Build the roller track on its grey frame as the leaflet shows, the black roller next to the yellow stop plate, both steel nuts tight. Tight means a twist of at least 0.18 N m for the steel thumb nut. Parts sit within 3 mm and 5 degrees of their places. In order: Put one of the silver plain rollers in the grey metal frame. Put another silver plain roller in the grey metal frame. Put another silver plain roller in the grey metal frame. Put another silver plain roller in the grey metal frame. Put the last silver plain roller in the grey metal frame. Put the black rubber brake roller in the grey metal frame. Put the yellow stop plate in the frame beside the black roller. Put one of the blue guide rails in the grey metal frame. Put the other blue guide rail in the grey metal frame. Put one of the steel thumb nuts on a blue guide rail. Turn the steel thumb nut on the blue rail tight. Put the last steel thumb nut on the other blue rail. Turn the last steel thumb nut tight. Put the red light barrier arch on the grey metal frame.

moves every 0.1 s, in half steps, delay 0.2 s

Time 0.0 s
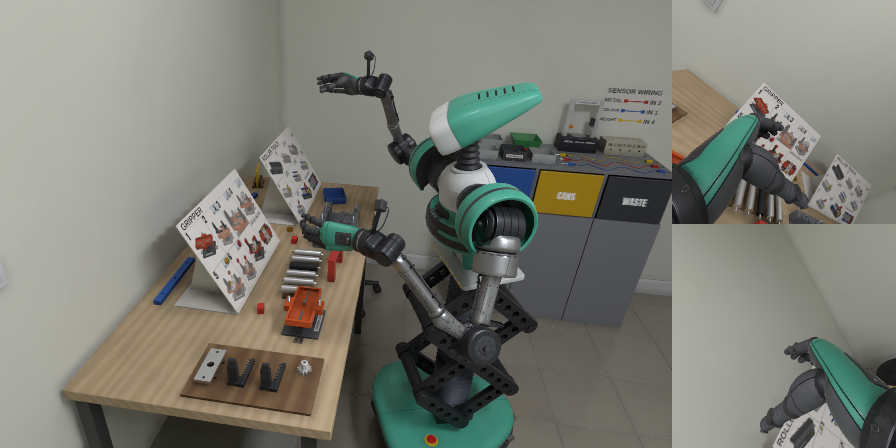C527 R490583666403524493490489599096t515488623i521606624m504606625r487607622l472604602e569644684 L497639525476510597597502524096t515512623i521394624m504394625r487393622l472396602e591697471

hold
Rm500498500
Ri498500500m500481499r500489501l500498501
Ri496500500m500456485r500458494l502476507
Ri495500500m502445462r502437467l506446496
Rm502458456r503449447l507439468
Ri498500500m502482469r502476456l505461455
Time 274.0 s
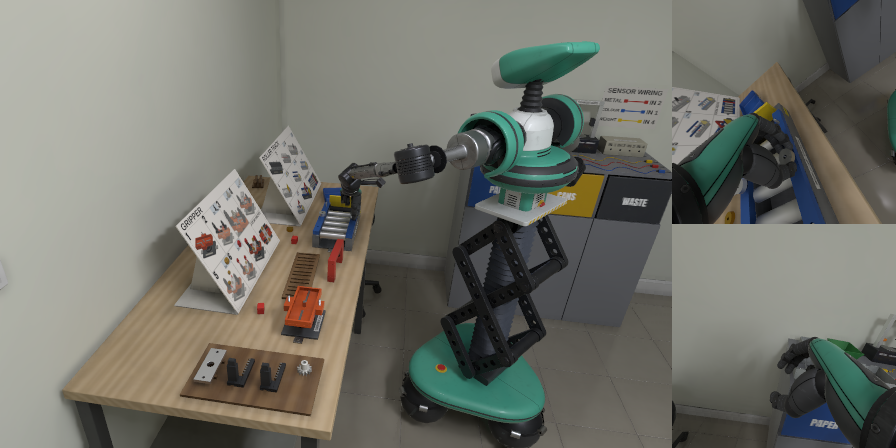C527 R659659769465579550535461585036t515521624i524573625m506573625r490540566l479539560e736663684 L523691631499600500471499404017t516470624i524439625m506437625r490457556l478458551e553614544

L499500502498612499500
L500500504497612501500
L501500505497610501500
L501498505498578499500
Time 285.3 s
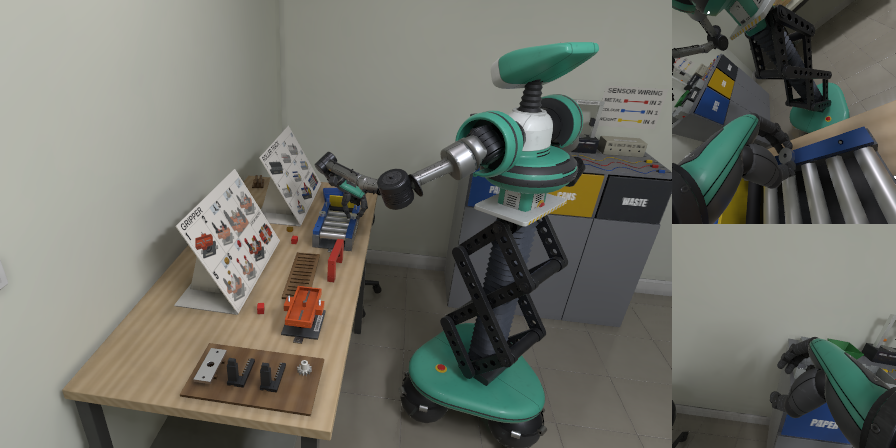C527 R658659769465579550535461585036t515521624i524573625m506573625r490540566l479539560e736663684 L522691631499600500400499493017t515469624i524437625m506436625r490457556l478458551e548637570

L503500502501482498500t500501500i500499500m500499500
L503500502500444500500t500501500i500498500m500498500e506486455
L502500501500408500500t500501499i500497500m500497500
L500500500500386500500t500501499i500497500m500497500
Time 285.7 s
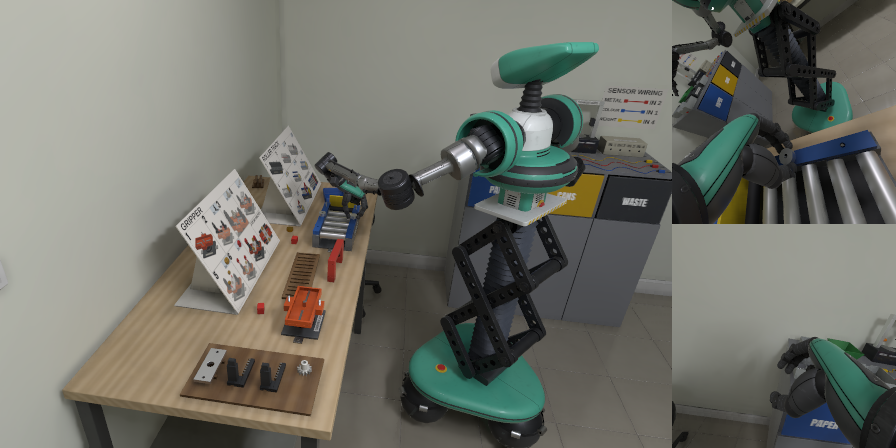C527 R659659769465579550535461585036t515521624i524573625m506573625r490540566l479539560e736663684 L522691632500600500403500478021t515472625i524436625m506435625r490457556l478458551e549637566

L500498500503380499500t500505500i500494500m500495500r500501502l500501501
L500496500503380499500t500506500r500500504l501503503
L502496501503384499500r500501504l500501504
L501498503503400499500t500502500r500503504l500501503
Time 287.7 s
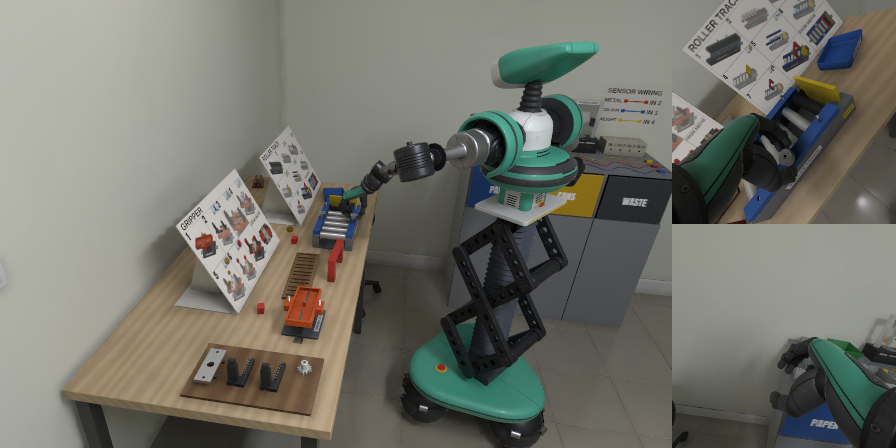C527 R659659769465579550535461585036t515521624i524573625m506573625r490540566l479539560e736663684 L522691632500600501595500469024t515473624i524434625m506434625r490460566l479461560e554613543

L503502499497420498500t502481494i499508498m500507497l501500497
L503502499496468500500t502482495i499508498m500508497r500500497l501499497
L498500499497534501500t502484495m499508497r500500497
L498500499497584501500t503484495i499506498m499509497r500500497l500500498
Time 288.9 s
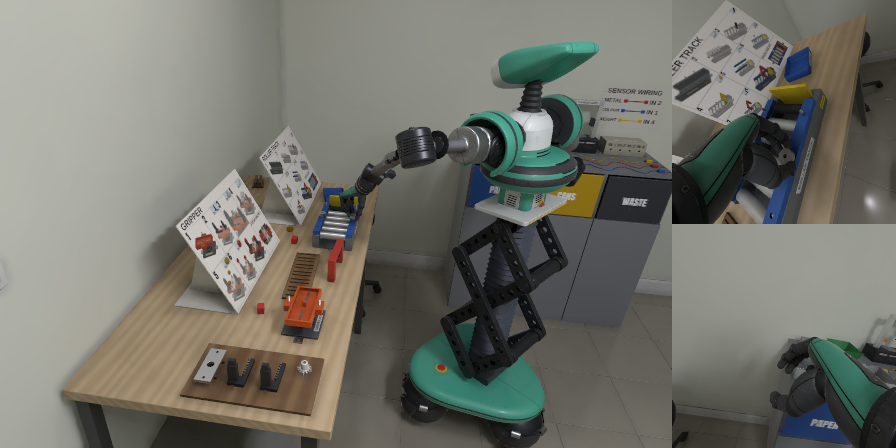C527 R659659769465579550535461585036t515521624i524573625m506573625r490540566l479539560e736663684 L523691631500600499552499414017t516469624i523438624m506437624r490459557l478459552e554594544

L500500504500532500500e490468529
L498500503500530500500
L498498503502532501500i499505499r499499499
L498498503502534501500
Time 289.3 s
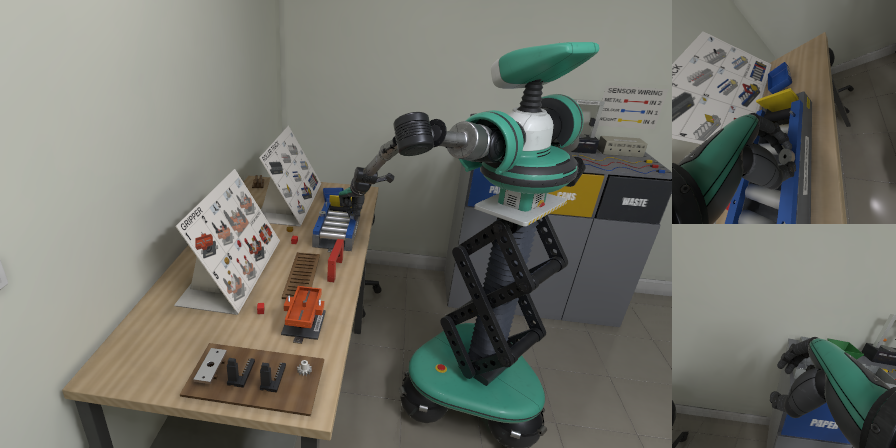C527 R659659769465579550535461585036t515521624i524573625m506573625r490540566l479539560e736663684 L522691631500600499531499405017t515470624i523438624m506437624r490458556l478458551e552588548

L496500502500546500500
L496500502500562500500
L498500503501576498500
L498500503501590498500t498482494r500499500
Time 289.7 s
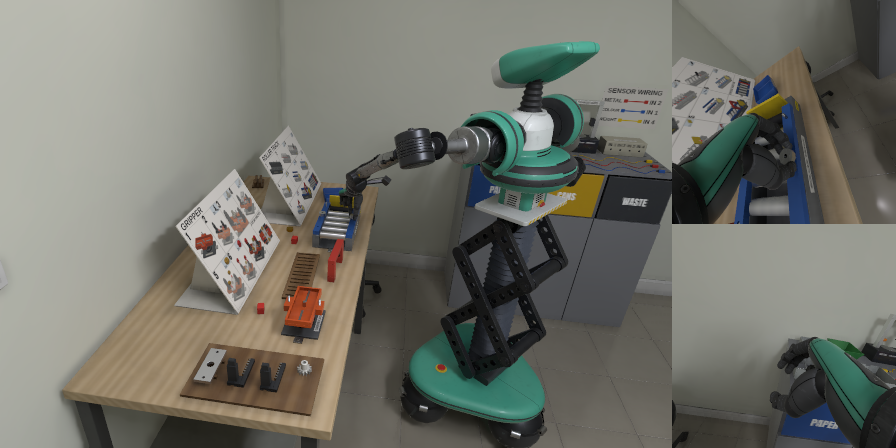C527 R659659769465579550535461585036t515521624i524573625m506573625r490540566l479539560e736663684 L522691631499600499501499400017t517470624i523438625m506437624r490458556l478458551e554602543

L499500502501606498500
L499500502500618500500
L501502503498622499500
L502502504497622501500t497483495m500507497
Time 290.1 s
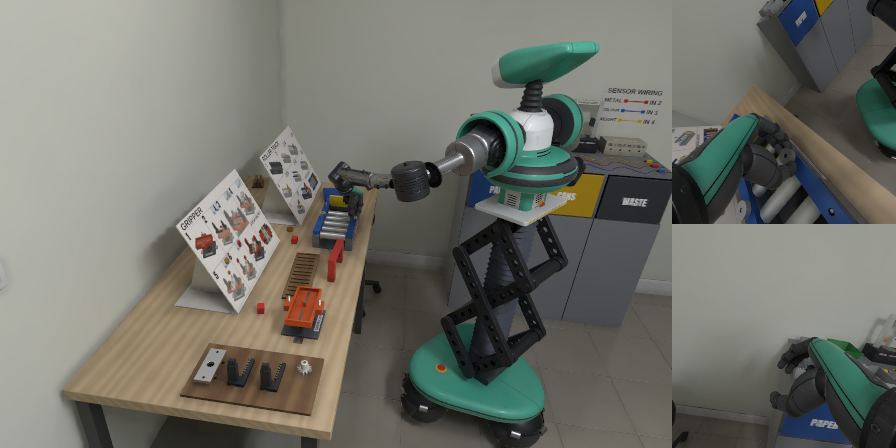C527 R659659769465579550535461585036t515521624i524573625m506573625r490540566l479539560e736663684 L522691631499600501437500422017t516469624i523437625m506437625r490457556l478458551e553628549

L502500504497620501500
L502500504498590499500
L502500504497546498500
hold
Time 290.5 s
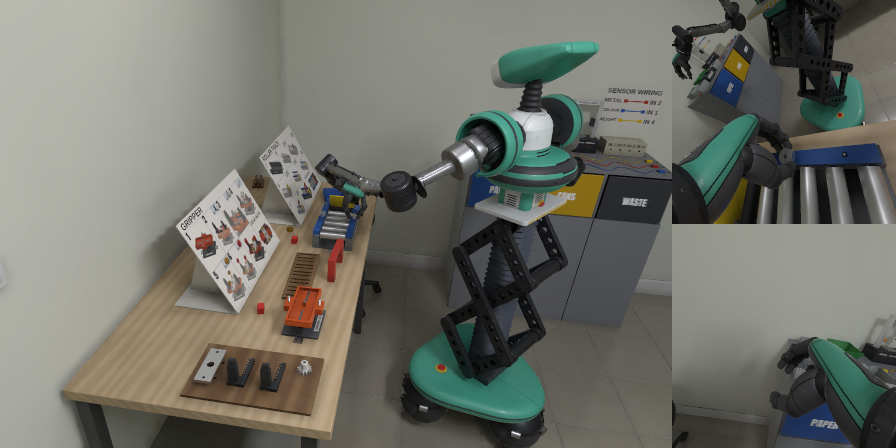C527 R658659769465579550535461585036t515521624i524573625m506573625r490540566l479539560e736663684 L522691631499600501401500487017t516469624i523437625m506437625r490457556l478458551e549638568

hold
hold
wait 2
Le504514505
Lt497486496i500504499m500506498e509522508
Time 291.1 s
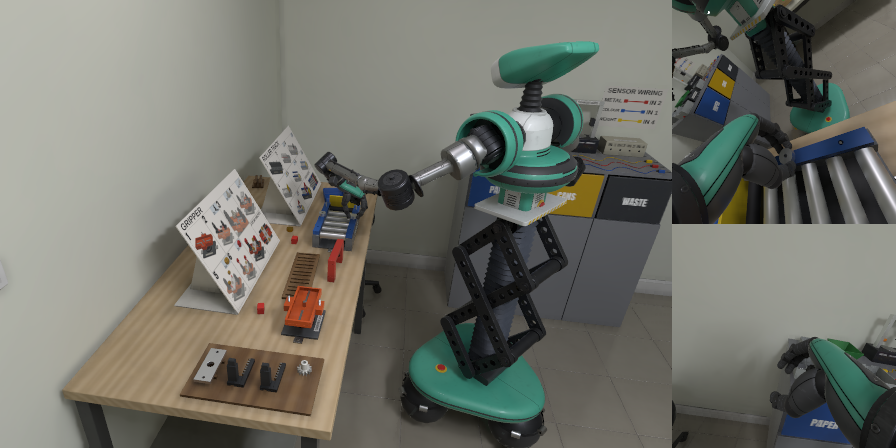C527 R659659769465579550535461585036t515521624i524573625m506573625r490540566l479539560e736663684 L522691631500600500400500493017t516469624i523437625m506437625r490457556l478458551e549638570

L503502502500498500500t499495498i500502499m500502499
L503502502500492500500t500501500i500499500m500499500e509514501
L503502502500458500500t500501500
L502502501498416499500t500501500i499498500m500498500
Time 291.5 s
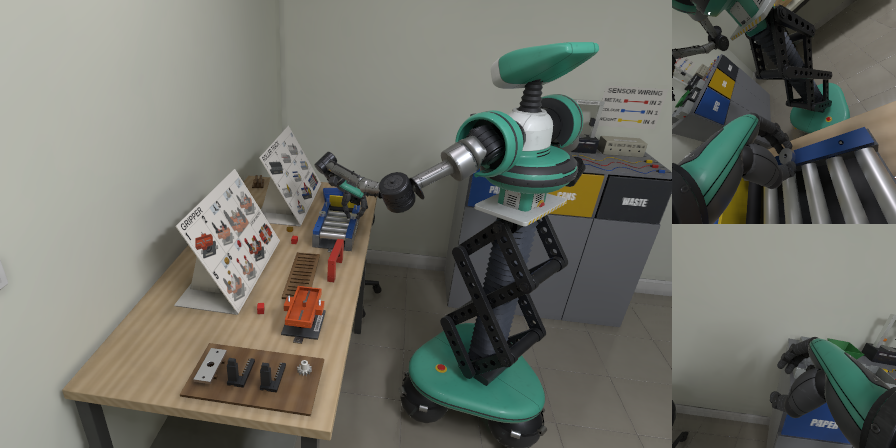C527 R659659769465579550535461585036t515521624i524573625m506573625r490540566l479539560e736663684 L522691631500600500400500492018t515470624i524437625m506436625r490457556l478458551e550641570

L500500500498390499500t500501500i500497500m500497500
L499498497501382498500t500505500i500495500m500495500r500501501l500500501
L501496498503384499500t500506500i500494501m500495501r500502503l501502503
L503498499502386501500t500505500r500501503l501503504e546474404
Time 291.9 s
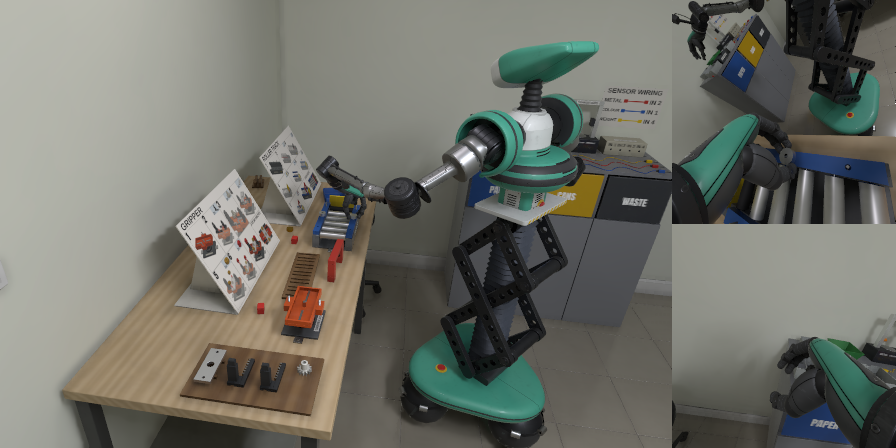C527 R659659770465579550535462585036t515521624i524573625m506573625r490540566l479539560e736663684 L522691632500600499420499440024t515473624i523434625m506433625r490457556l478458551e555640555

L502498501500388500500t500502500i500498500r500501506l500501503e554494421
L500500500500386500500r500501505l500501502
L500498500502386501500m500499500r500500504l500500502e568536457
L501500498502386501500r500500502e571560479
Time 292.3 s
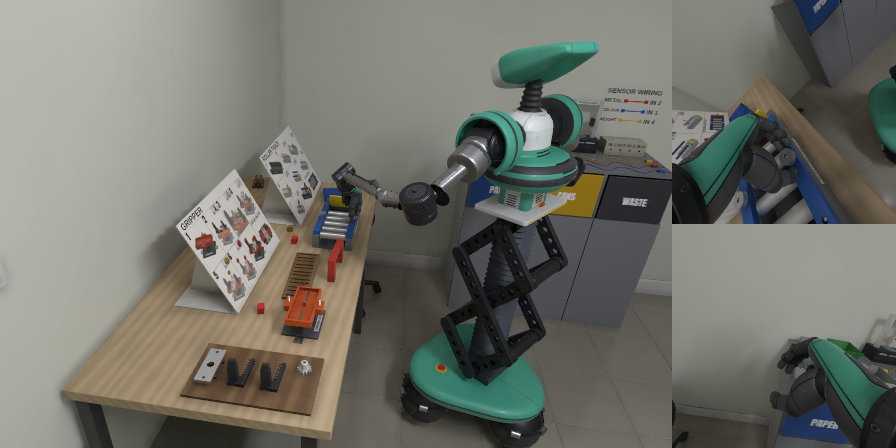C527 R659659769465579550535461585036t515521624i524573625m506573625r490540566l479539560e736663684 L522691631500600499486499401034t515478624i523429625m506429626r490459561l478460555e565637539

L501500498502384501500r500500502l501500502
L499500497499380502500
L498500499499378502500t500494500i500504500m500506499r500501502l501500503
L498500499499378502500t500489500i500510500m500511499
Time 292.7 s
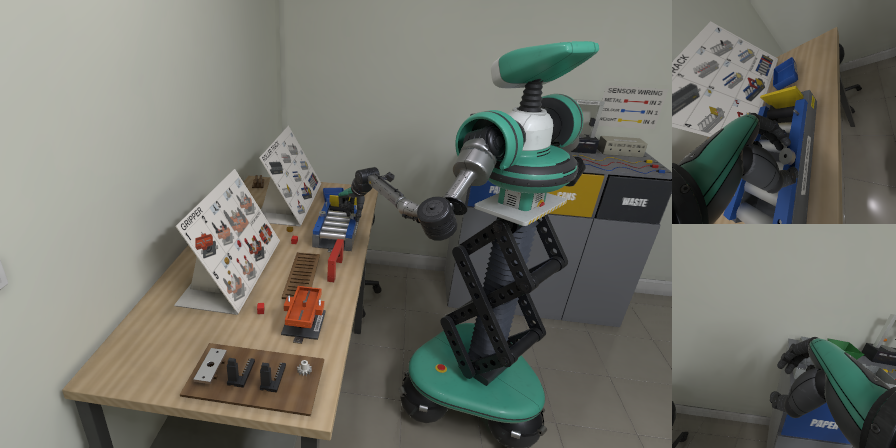C527 R659659769465579550535461585036t515521624i524573625m506573625r490540566l479539560e736663684 L523691631501600500560500420034t515478624i523429625m506429626r490459565l479461557e577649538

L500500500499378502500t500497499i500501500m500502499
L500500500499376502500t501491498i500503499m500504499r500500498l500500499
L502498501497402501500t502485496i499506498m500505498r500500497l500500497
L502498504497446501500t502481494i499509498m500509497r500500497
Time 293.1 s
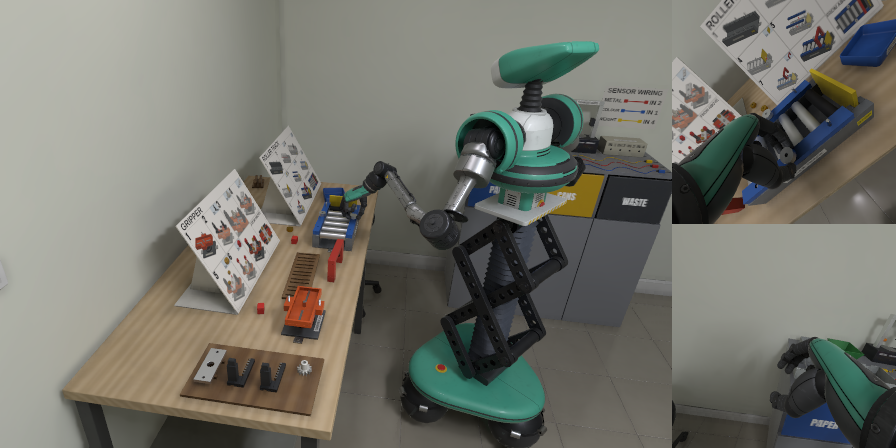C527 R659659769465579550535461585036t515521624i524573625m506573625r490540566l479539560e736663684 L522691631500600501600500491023t515472624i523434625m506435625r490460566l479461559e579663554

L499498502497508501500r500500497l501500497
L497500501498566499500t504482495i499509498m500507498r500500497
L497498501498606499500t505483495r500500497l501499498
L499498502498620499500r500500497l500500498
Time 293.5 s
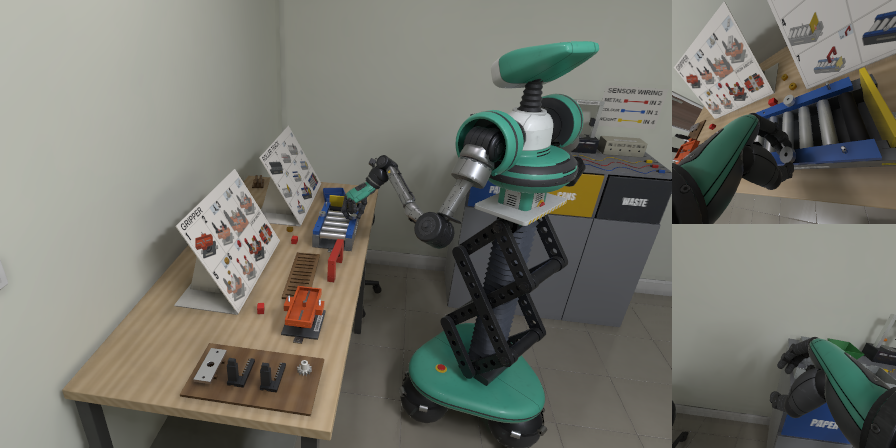C527 R659659769465579550535461585036t515521624i524573625m506573625r490540566l479539560e736663684 L523691631500600500599500514017t513469623i523436625m506438624r490460562l479461556e579664555

L500498504500622500500l500500498
L501498505500622500500r500499497l500500498
L504498505503620499500
L504498505503618499500
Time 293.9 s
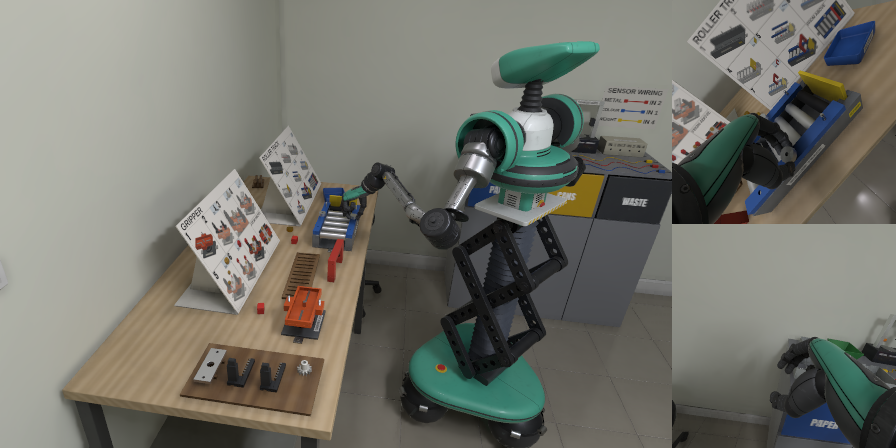C527 R658659769465579550535461585036t515521624i524573625m506573625r490540566l479539560e736663684 L522691631500600499579499438017t514469624i523436625m506439624r490460559l479460553e576649538

L504498505503616499500i499509497r500499499l500499499e445448509
L504498505501618498500
L505496503501618498500e441488556
L505496503501618498500t503482494r499499499l500499499
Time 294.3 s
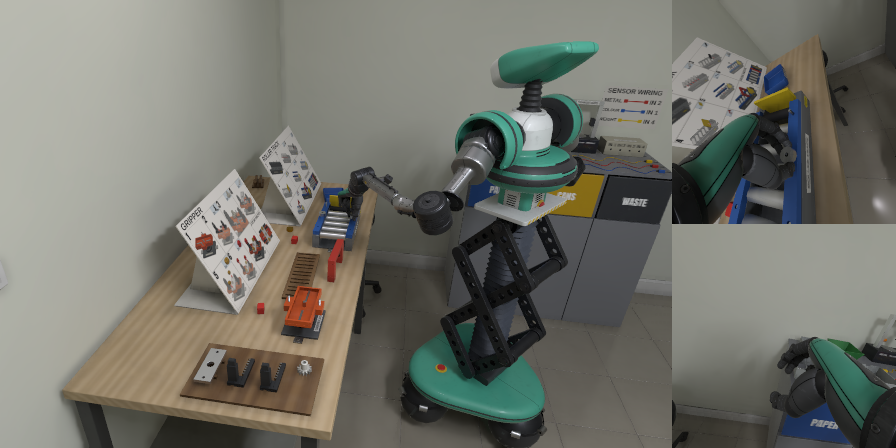C527 R658659769465579550535461585036t515521624i524573625m506573625r490540566l479539560e736663684 L522692631499600499510499400017t514469624i523436625m506439624r490459557l479459552e566638538

L506498501501618498500
L507498500499620497500
L507498500498620499500r500498499
L507498500498622499500
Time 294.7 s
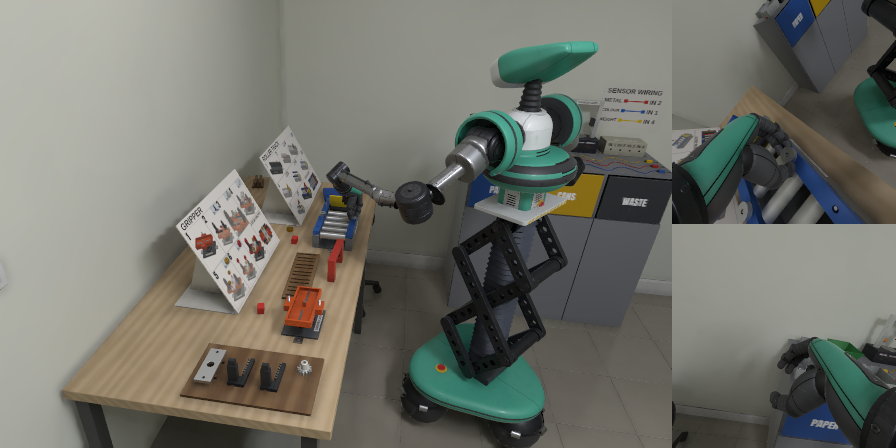C527 R658659769465579550535461585036t515521624i524573625m506573625r490540566l479539560e736663684 L522691632499600501435500424017t514469624i524436625m506439624r490458556l478458551e556640554

L505498499498604499500e468490581
L504496498497562501500
L505496496497522501500
L505498496497504501500
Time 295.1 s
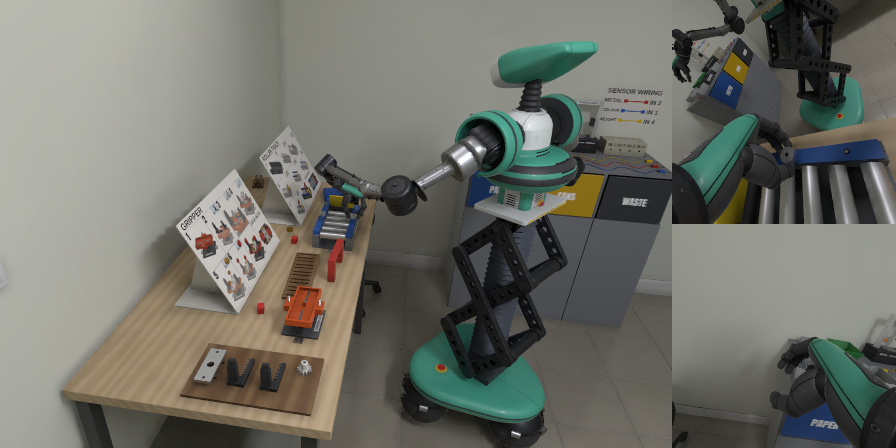C527 R658659770465579550535462585036t515521624i524573625m506573625r490540566l479539560e736663684 L522691632500600501401501489017t514469624i524436625m506439624r490457556l478458551e549640570

hold
Lt502484495i499507498m500504498
L503498495497498501500t501494498i500503499m500502499
L503498495497494501500t500501500i500499500m500499500e496488491
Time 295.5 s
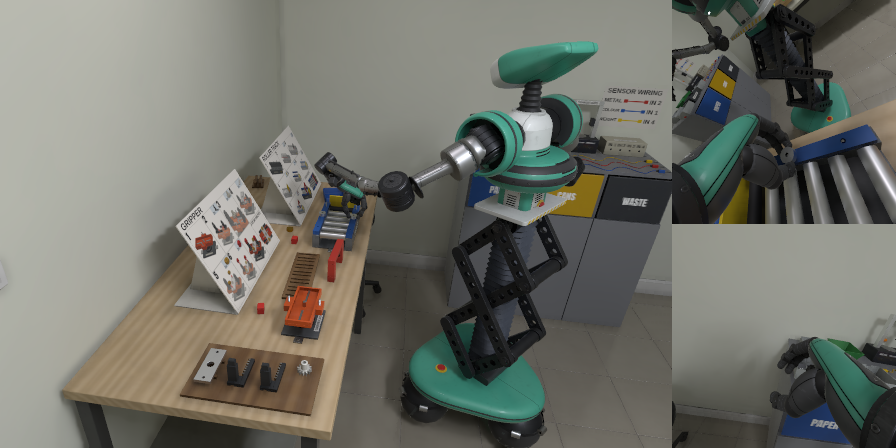C527 R658659770465579550535461585036t515521624i524573625m506573625r490540566l479539560e736663684 L522691632500600501400500493017t514470624i524436625m506439624r490457556l478458551e549640571

L502498497500460500500t500501500m500499500e499478462
L502498497500420500500t500501500i500498500m500498500
L500498496500390500500t501501500i500497500m500498500
L499498497500380500500t501503500i500495500m500495500e522440392
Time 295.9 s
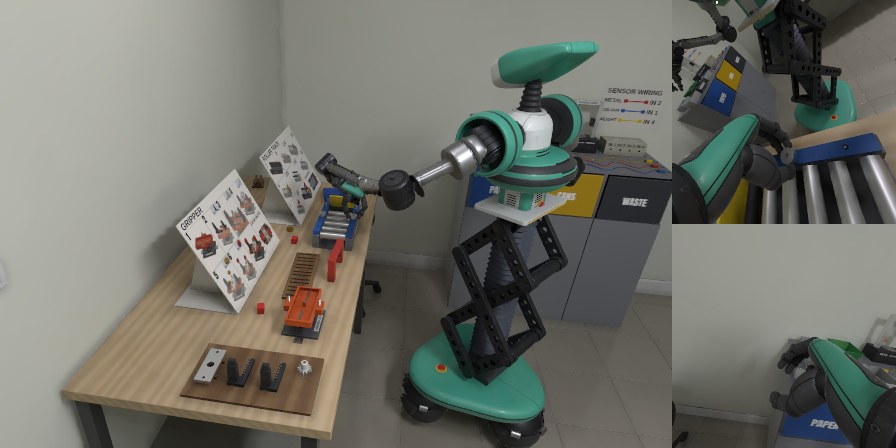C527 R658659770465579550535462585036t515521624i524573625m506573625r490540566l479539560e736663684 L522691632500600501405500468022t513473624i524435625m506437625r490457556l478458551e550637564

L500498500500378500500t501505500i500495500m500493500r500501502l500501501
L501498503500380500500r500502506l501502505
L504498505503392499500r500502504l500502504
L504500505503408499500i500499501m500498501r500502506l501501506e498358487
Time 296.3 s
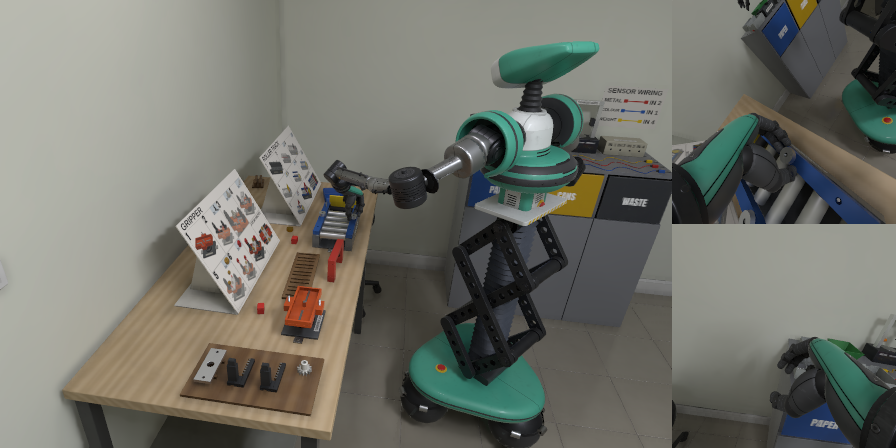C527 R658659769465579550535461585036t515521624i524573625m506573625r490540566l479539560e736663684 L522691631500600499458499409032t514477624i524430625m506430624r490458558l478459552e554620544

L502502504502418501500r500501505
L501500503502434501500r500501505l501500504
L503498502503456499500r500500502e496438523
L503498502503470499500r500500501
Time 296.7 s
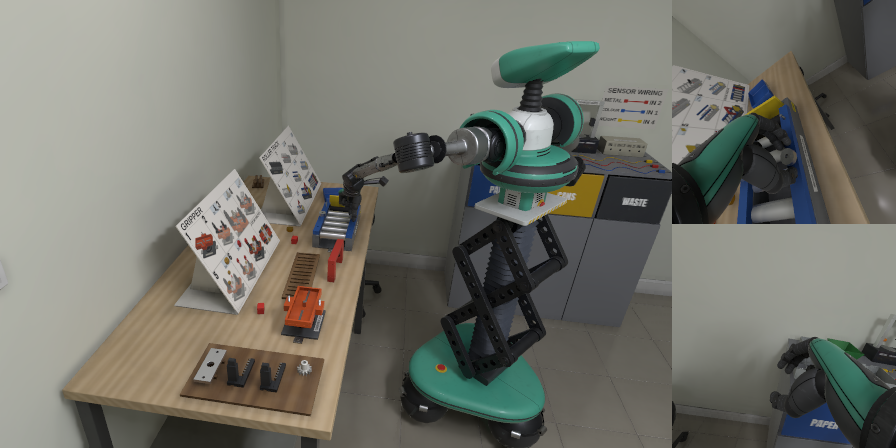C527 R659659769465579550535461585036t515521624i524573625m506573625r490540566l479539560e736663684 L522691631499600499515499401034t514478624i524429626m506428625r490460565l479461558e553596545

L503502502500474500500e493450535
L503502502500476500500
L502500501501476498500
L501498498501474498500
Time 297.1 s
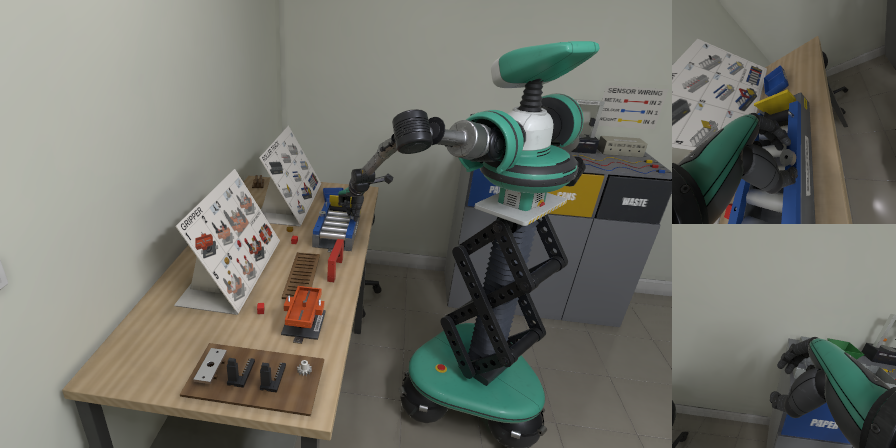C527 R659659769465579550535462585036t515521624i524573625m506573625r490540566l479539560e736663684 L522691631500600499533500406034t514478624i524429626m506428625r490460566l479461559e552587550

L500498500500472500500
L500498500500474500500
L500500500500462500500
L500502500500438500500
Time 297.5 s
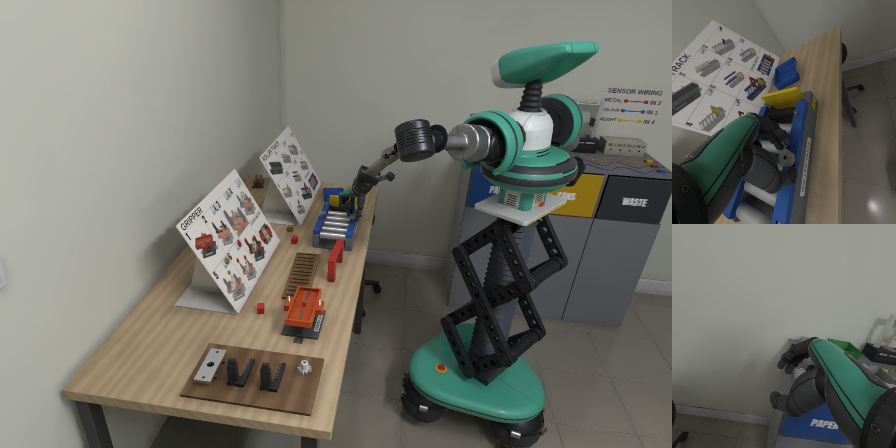C527 R659659769465579550535461585036t515521624i524573625m506573625r490540566l479539560e736663684 L522691631500600500550500413034t514478624i524429626m506428625r490460566l479461559e554594544

L499500502500416500500t501499501i500503500m500502500
L500498500499400502500t501494501i500506500m500508500
L499500497499388502500t500489500i500506500m500511500
L499500497500380500500t500494500i500506500m500505500
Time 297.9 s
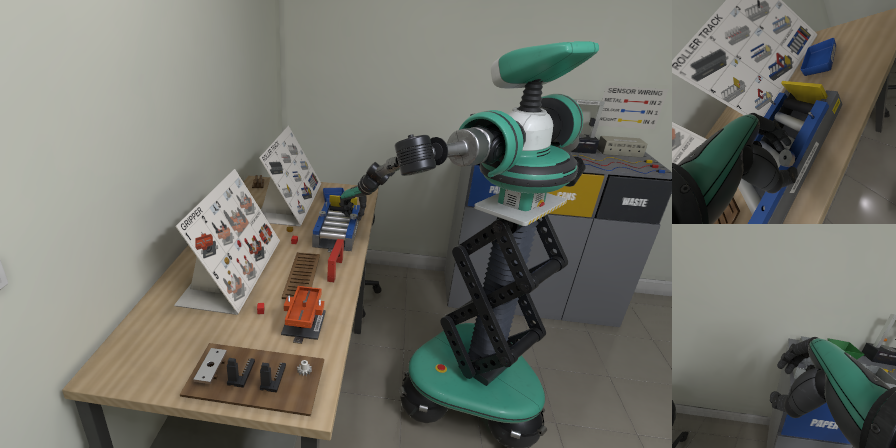C527 R659659769465579550535461585036t515521624i524573625m506573625r490540566l479539560e736663684 L522691632501600500586500449030t515476625i524431626m506431626r490460566l479460559e554606542

L499502497500380500500i500506500m500504500
L503502499498416499500t502493498i500503499m500502498
Lt503485495i499505497m500506497r500500497l500500497
L502502501497528501500t503480494i499507497m500509496
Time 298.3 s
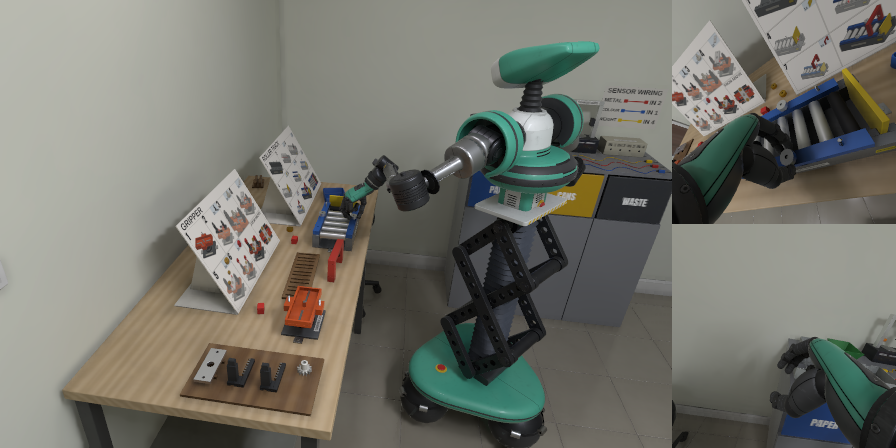C527 R659659769465579550535461585036t515521624i524573625m506573625r490540566l479539560e736663684 L522691632500600501598500521020t514472625i524438626m506437626r490460566l479460559e554634551

L500500500497580501500t502486496i499505498m500508497r500500497
L500498500498612499500r500500497l501499498
L500498500498622499500t501484496i499505499l501499498
L501498503500616500500t500482494i499506498m499508496r500500497l501499498
